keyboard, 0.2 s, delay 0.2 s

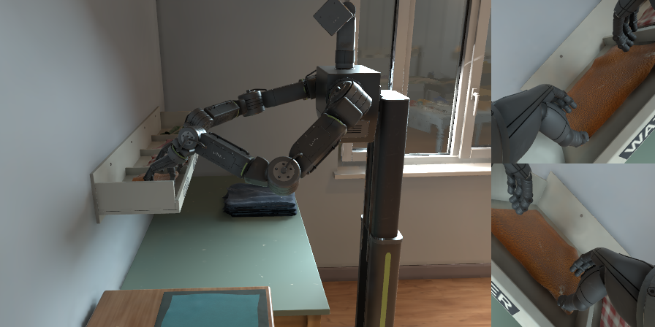R -278 484 1451, -11 99 -2, -98 -11 -16, 45, tips 13 10 104, 17 68 105, 3 68 105, -11 68 102, -23 69 91. L -276 482 1275, -11 99 2, 98 11 -15, 44, tips 13 -11 105, 18 -68 105, 3 -67 105, -10 -68 102, -23 -70 92. Base. Camera 867, -1 31 95, 100 2 0

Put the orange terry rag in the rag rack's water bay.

R> d1 f7 w1 x1 L> d1 f8 x1
